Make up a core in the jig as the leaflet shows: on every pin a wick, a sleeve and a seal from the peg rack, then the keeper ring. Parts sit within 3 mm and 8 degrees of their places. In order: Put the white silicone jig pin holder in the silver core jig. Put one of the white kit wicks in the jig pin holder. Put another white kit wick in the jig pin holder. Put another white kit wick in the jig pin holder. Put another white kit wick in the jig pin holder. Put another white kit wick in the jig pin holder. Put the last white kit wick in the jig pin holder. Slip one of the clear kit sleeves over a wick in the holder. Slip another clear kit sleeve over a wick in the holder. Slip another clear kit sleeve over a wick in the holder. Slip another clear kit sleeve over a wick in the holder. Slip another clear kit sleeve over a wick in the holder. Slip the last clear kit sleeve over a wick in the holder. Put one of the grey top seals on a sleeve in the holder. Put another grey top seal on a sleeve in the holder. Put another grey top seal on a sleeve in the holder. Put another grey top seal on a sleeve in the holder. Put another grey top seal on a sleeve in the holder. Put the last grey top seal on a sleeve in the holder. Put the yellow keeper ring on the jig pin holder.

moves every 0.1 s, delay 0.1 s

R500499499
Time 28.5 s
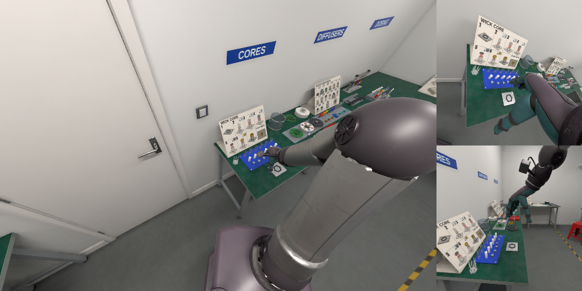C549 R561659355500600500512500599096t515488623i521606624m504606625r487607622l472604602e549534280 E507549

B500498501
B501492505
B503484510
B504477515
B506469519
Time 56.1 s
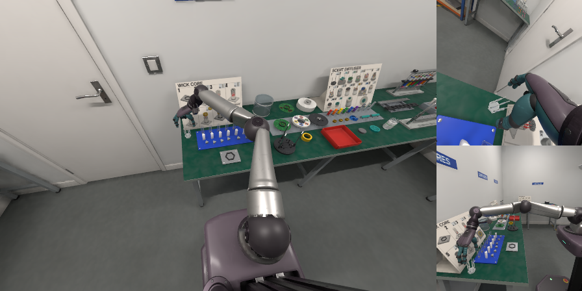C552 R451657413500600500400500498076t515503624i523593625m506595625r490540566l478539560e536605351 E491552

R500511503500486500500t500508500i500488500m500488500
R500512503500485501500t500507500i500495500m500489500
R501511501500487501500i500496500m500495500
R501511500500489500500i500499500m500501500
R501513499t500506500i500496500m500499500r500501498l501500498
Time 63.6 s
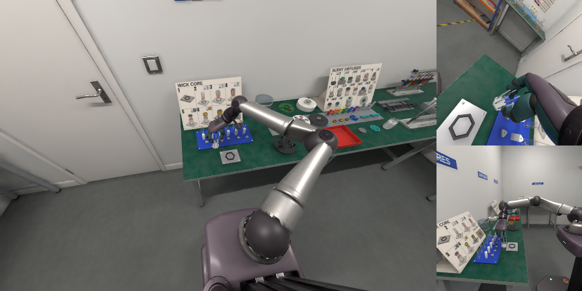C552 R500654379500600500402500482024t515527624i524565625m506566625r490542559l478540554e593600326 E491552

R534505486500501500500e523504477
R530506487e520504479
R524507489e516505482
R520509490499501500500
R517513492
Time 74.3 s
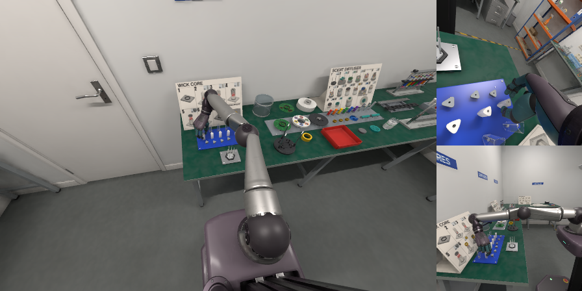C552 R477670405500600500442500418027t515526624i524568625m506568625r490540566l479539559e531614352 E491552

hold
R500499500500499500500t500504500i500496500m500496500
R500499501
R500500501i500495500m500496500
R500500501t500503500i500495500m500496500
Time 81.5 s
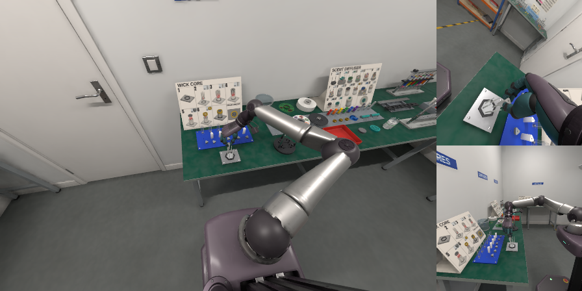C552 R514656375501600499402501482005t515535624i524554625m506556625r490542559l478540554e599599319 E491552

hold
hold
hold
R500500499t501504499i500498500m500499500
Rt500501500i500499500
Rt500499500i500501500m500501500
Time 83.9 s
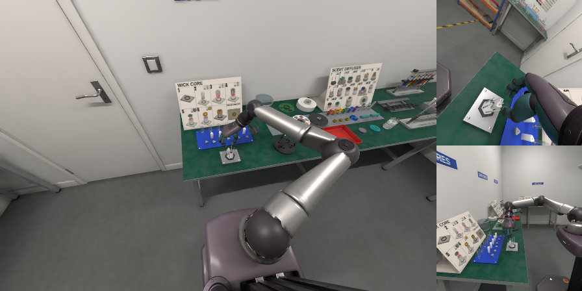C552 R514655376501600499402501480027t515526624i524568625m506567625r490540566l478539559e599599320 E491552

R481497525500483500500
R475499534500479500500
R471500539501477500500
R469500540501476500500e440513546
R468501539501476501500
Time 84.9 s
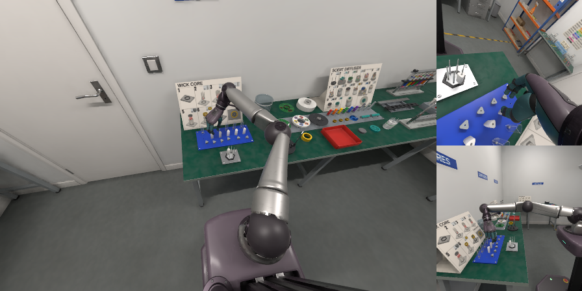C552 R493658404500600500431500428026t515526624i524568625m506567625r490540566l478539559e552608350 E491552

R487522515501483500500
R493524507
R498524503
R500521500
R500516499
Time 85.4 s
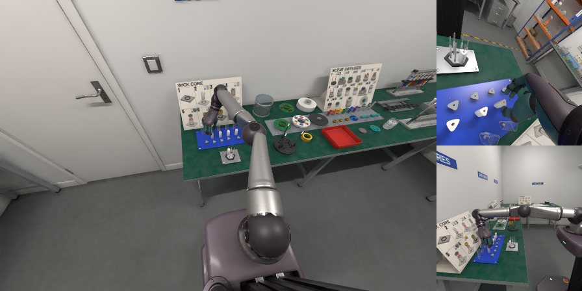C552 R490667408500600500442500418026t515526624i524568625m506567625r490540566l478539559e537613352 E491552

R500511499
hold
hold
hold
hold
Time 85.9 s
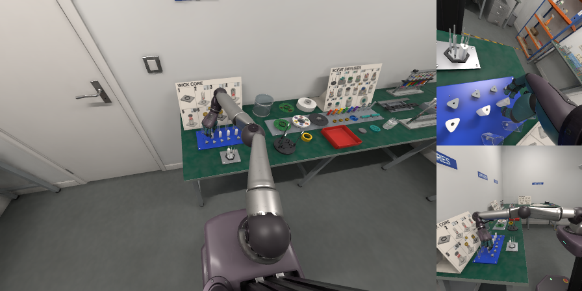C552 R490670408500600500442500418026t515526624i524568625m506567625r490540566l478539559e536614352 E491552

hold
hold
R501499499
R502499499
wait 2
Rt500505500i500495500m500496500
hold
Rt500505500i500495500m500496500
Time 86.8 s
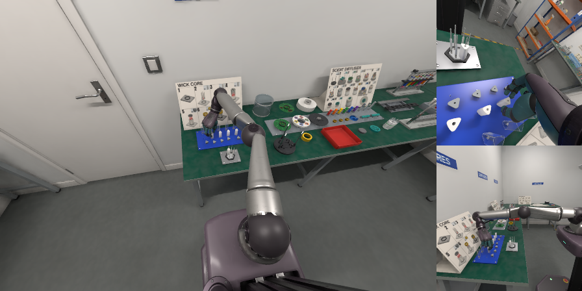C552 R490670409500600500442500418020t515529624i524564626m506564625r490540566l478539559e536614352 E491552

Rt500504500i500494500m500496500
Rt500504500i500494500m500496500
Rt500504500i500494500m500496500
Rt500504500i500494500m500496500
Rt500500499i500494500m500496500
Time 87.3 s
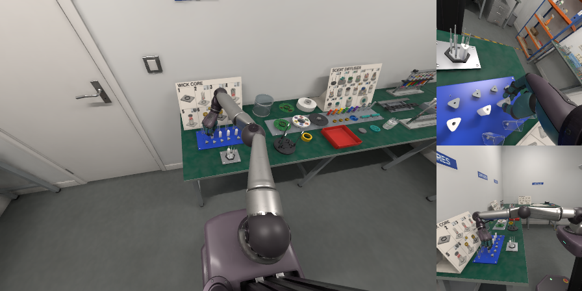C552 R490670409500600500442500418009t515534625i524556626m506559625r490540566l478539559e536614352 E491552

Rt500502499i499498499m500499500
Rt500503499r500500499l501500499
hold
Rr500500498l501500498
hold
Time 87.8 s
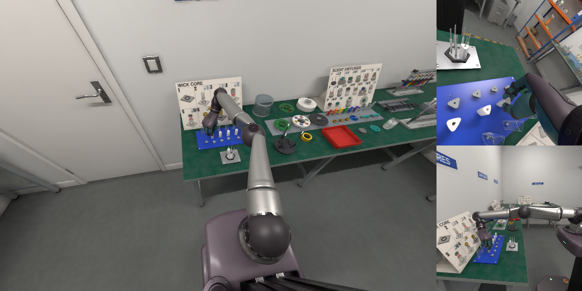C552 R490670409500600500442500418008t515535624i524556626m506559626r490540564l479539558e536614352 E491552

hold
R501495498
R501490498
R501483499
R500479499
R500477499
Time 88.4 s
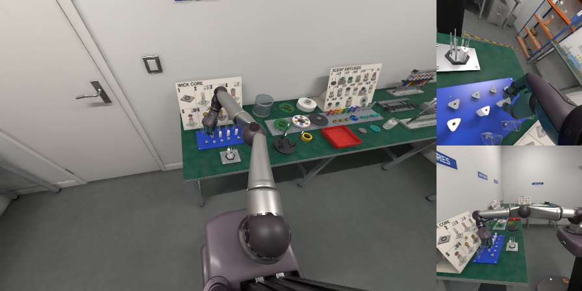C552 R490666408500600500442500419008t515535624i524556626m506559626r490540564l479539557e537612352 E491552

R500475497
R504474493500501500500e512491499
R508472488500503500500
R514471480500509500500
R518471472501514500500
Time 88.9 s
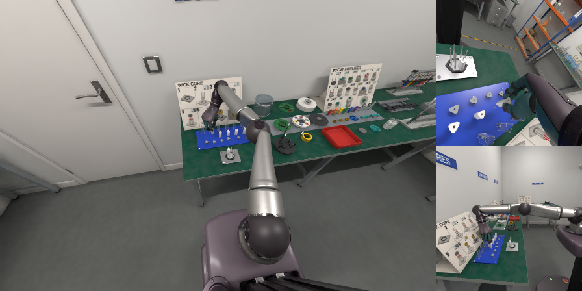C552 R492656406500600501439500420008t515535624i524556625m506559626r490540564l479539557e544607351 E491552

R521471465501519500500
R523474461501520501500
R524478459501521501500e572486469
R524484459501521501500
R524490459501521501500
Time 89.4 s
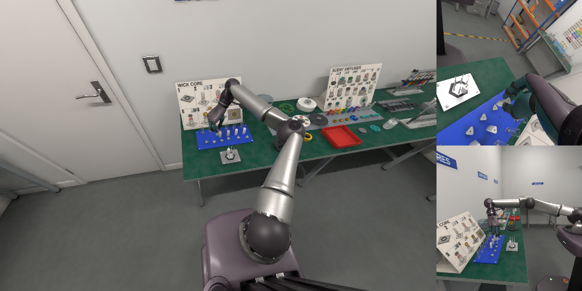C552 R500647392501600503421502439007t515535624i524556625m506559626r490540564l479539557e573600341 E491552

R525495460501521501500
R526498459501521501500
R527499457501521501500e552492452
R526500457501521502500
R524501460501521501500
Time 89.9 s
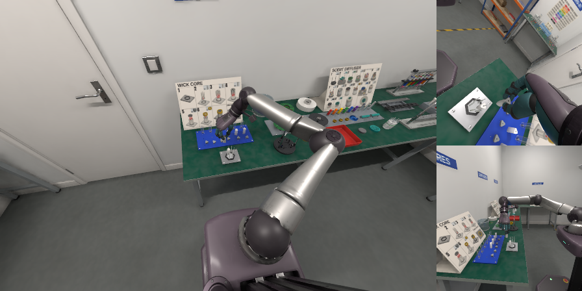C552 R510646376501600505407502464007t515535624i524556625m506559626r490540564l479539557e595596323 E491552

R519502468500518501500
R513503476500515501500
R507505486
R504506493
R501506497
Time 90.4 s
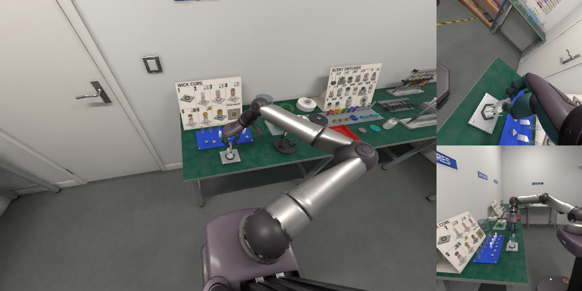C552 R515647368500600505402501482007t515535624i524556625m506559626r490540564l479539557e604593311 E491552

hold
R500502499
R501501498
hold
hold
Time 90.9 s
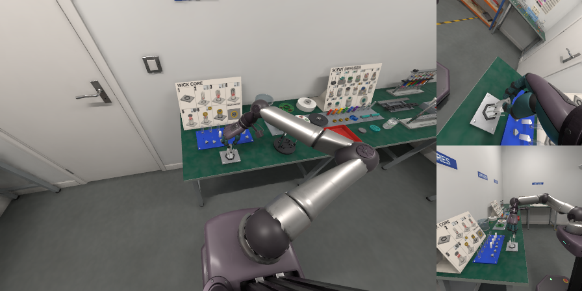C552 R516648367500600505402501483007t515535624i524556625m506559626r490540564l479539557e604594310 E491552

R500500499
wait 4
R499500500
hold
hold
R499499499
hold
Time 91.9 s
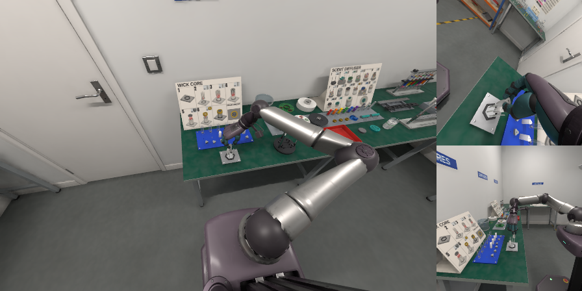C552 R516648367500600505402501483007t515535624i524556625m506559626r490540564l479539557e604594310 E491552

hold
R499500499501501500500
R500501500503502502500t500501500i500499500m500499499
R500502500504502502500
R501502500503501502500
R500502500
R500503500
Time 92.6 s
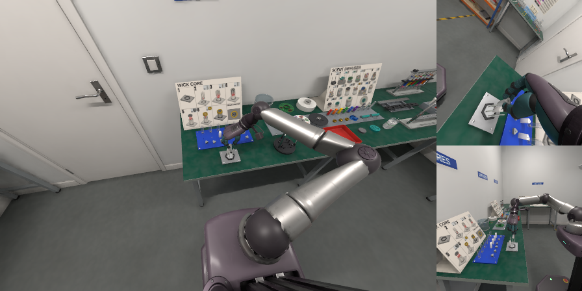C552 R516649368499600508401500485008t515534624i524555626m506558625r490540564l479539557e605595309 E491552

R500504499
R500506499
R499508499
R499508499e501508502
R499507499l500500501
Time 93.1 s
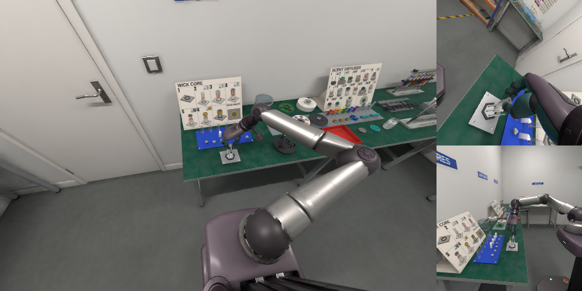C552 R516651368498600508401500484007t515534624i524555626m506558625r490540564l479539557e605596309 E491552

R500507500
R501507500
R501508500
R501508499
R500508499
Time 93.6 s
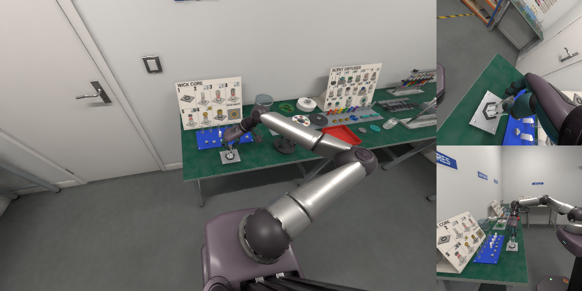C552 R516654368498600508401500484007t515534624i524555626m506558625r490540564l479539558e606598310 E491552

R500508498m500501500
R500507498
R499505498
hold
Rm500499500
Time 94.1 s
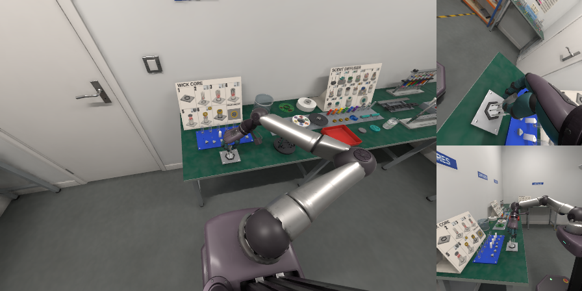C552 R516657368498600508401500485008t515535624i524555626m506560625r490540564l479539558e606599310 E491552

R500500499
hold
hold
Rt501504499i500498499m500498500l500500499
Rt501505499i500497499r500501498l500501498
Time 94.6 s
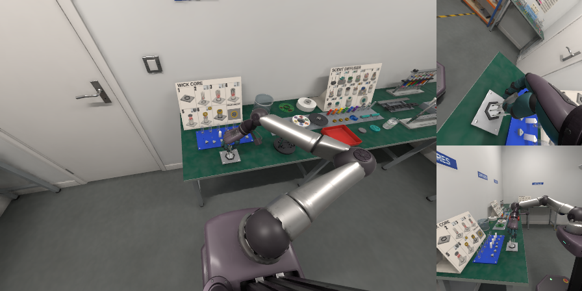C552 R516657368498600508401500484007t515535624i524555626m506559625r490540564l479539558e606599310 E491552

hold
Rt500504499m500498499r500501498l501501498
Rm500497499r500501498l501500498
Rt500504499
Rl500500499
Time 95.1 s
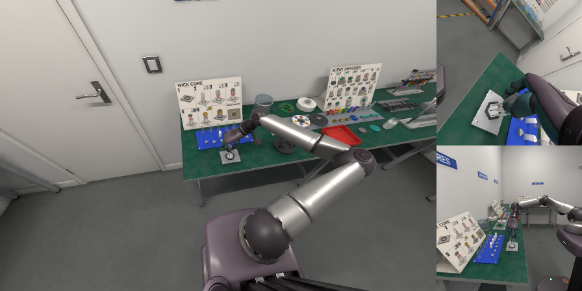C552 R516657368498600508401500484004t515537624i524554625m506558625r490541561l479540555e606599310 E491552

hold
hold
R499498499
R499496499
R499494499
R499493499
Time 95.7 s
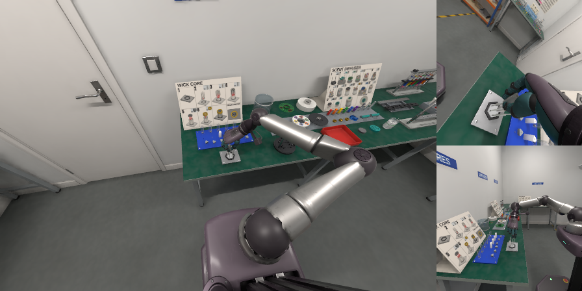C552 R516656368498600508401500484004t515537624i524554625m506558625r490542560l479540554e606598310 E491552

R501494501499500502500
R503496503497500503500
R507498505496500505500
R509498507495500505500
R512498508494500506500
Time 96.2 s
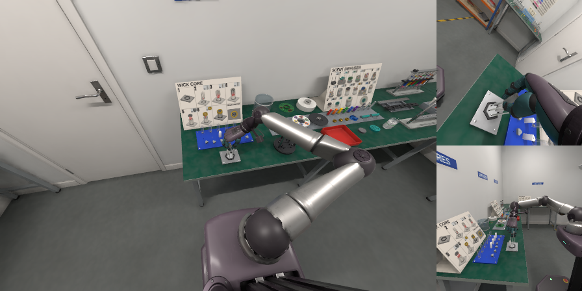C552 R517655369494600505401495485004t515537624i524554625m506558625r490542560l479540554e606601310 E491552

R513497509494499506500
R513498508494500506500
R511499506495500506500
R508500504496500504500
R505502502497500503500
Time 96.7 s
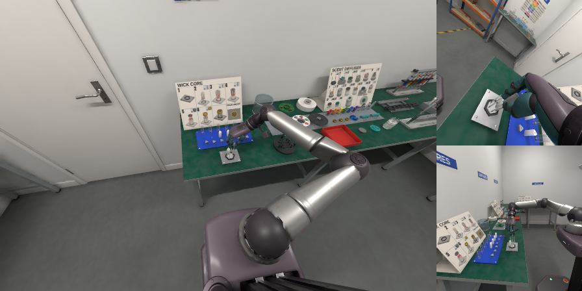C552 R521654372486599497402486485004t515537624i524554625m506558625r490542560l479540554e607606310 E491552

R502503501
R500504500
R500503499
R500502499
hold
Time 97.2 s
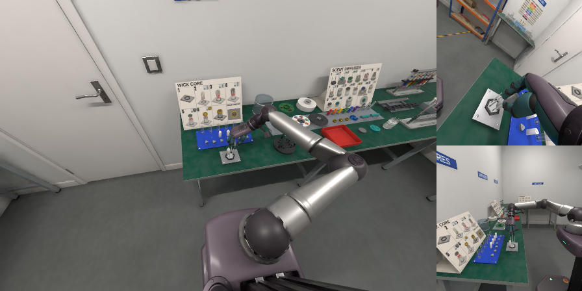C552 R522656372484599496402484485004t515537624i524554625m506558625r490542560l479540554e607607310 E491552

hold
hold
R500500500501499500500
R500502500502499500500
hold
R500502499502500500500
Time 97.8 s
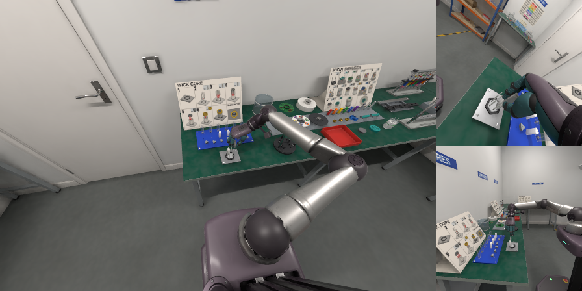C552 R522656373484599497403484484004t515537624i524554625m506558625r490542560l479540554e607608310 E491552

R500502499
R501502499
R500502500
R500502499
R499502499
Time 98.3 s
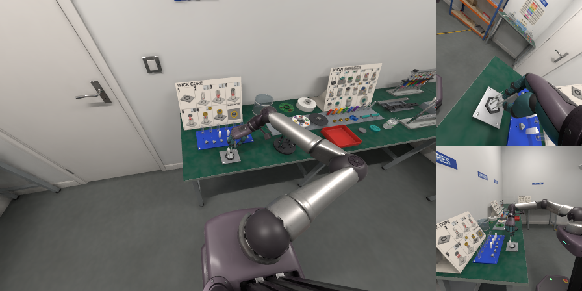C552 R522657373484599498402484484004t515537624i524554625m506558625r490542560l479540554e607608310 E491552

R499502499e500506501
Re500506501
R500501499
R500501499
R500501499
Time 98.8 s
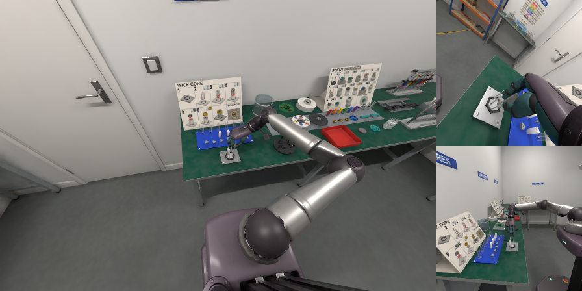C552 R522659373484599498402484484004t515537624i524554625m506558625r490542560l479540554e607610310 E491552

R500501499
R500502498
hold
hold
hold
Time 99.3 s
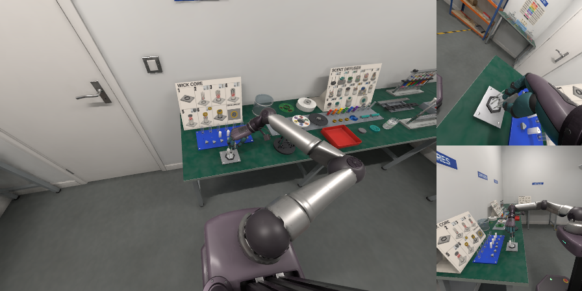C552 R522659373484599498402484484004t515537624i524553625m506558625r490542560l479540554e607611310 E491552

hold
Rt499502499l500500501
Ri499499500m500498499r500499501
hold
Rt500502500m500499499r500499502l501500501
Ri500501500
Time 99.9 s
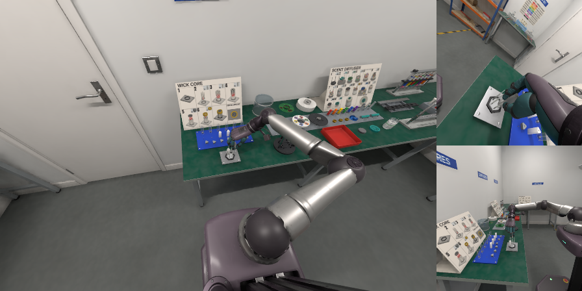C552 R522659373484599498402484484004t514536624i523553625m506558625r490541561l478540555e607611310 E491552

Rt500502500l501499501
Rr500500501l500499501
Rt500501500m500499500l500500501
Rl500501500
Rt500499500i500501500m500501500r500500499l500501499
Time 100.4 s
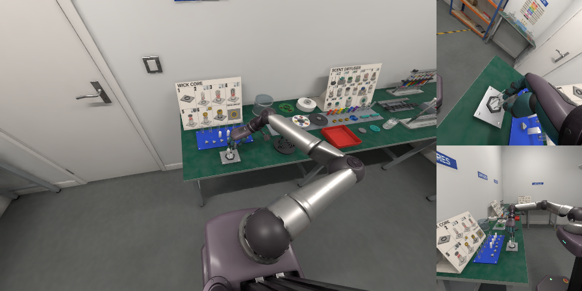C552 R522659373484599498402484484005t514536625i523554625m506559625r490540563l479540557e607611310 E491552

Rt500497500i500503500m500503500
hold
hold
hold
Ri500503501
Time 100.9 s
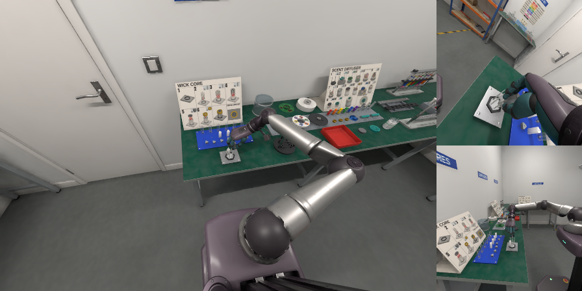C552 R522659373484599498402484484010t514533625i523555624m506562625r490540562l478540556e607611310 E491552

hold
Ri500504501
Ri501504501
Ri501504501
hold
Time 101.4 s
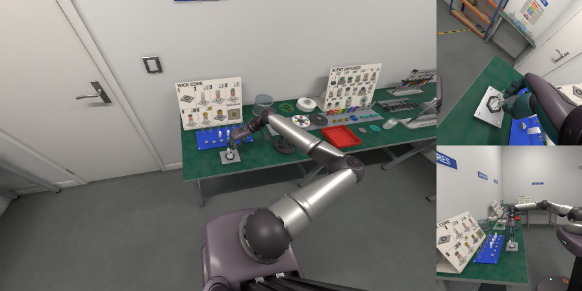C552 R522659373484599498402484484011t514533625i523557625m506562625r490540562l478540556e607611310 E491552

hold
Rt500496500i501510501m500505500r500500501l500500501
Rt501496500i501511501r500500502l500500502
Ri501511501m500502500
Ri500501500m500499500r500500502
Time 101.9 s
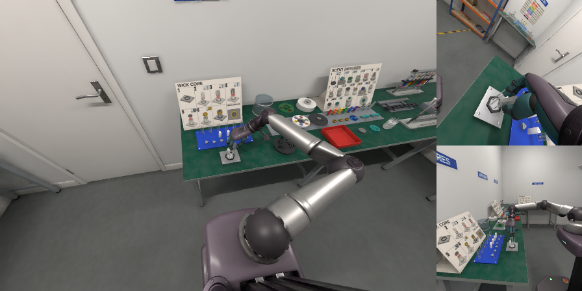C552 R522659372484599498402484484021t515530625i524566626m506566625r490540563l478540557e607611310 E491552

Ri499497499r500500502l500500501
hold
hold
R499499499i500499500l501499501
R499498499
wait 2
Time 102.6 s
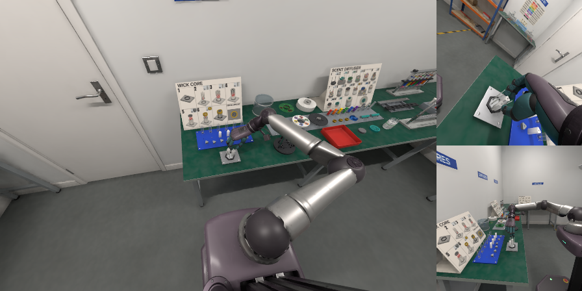C552 R522659373484599498402484484020t515529625i523564625m506564625r490540566l479539559e607610310 E491552

hold
R500492500t500497500i500503500m500503500
R499486501500499500500
R496485506501495499500
R491489514501489497500
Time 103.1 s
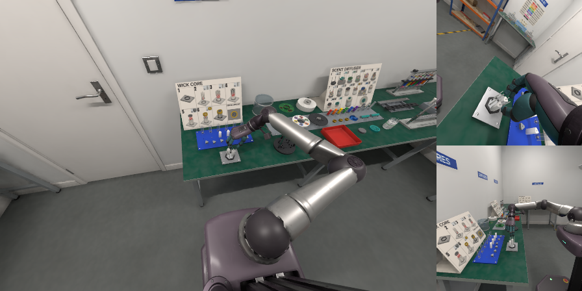C552 R522656373485599498403484483026t515526625i523567625m506567625r490540566l479539559e607609311 E491552

R483493529502485496500
R476495543502482495500
R472497551502481495500e442498561
R471499555503480494500e433500561
R471504557503480494500
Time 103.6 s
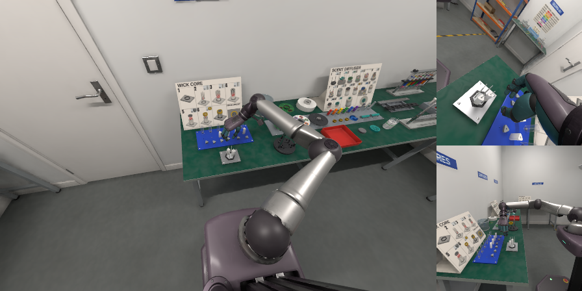C552 R514654389491600497409491461026t515526625i523567625m506567625r490540566l479539559e589607331 E491552

R471510557503480494500
R471516552503480495500
R474521545503481495500
R481524530503485496500
R488527517502490496500
